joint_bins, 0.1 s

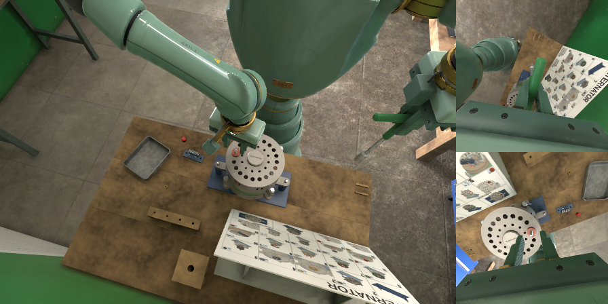R joints 112 23 -115 112 -105 81 -110, 404 -77 998, 0 -1 -100, -16 -99 1, 33. L joints 109 54 -76 124 160 -133 -134, 359 219 1170, 0 -1 -100, 97 23 0, 14. Torso joints 359. Base. Camera 675 -20 1574, -40 -11 -91, -28 96 0

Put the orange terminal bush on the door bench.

128 128 128 128 128 128 128 76 128 129 128 128 128 128 128 0 128 128 128 128
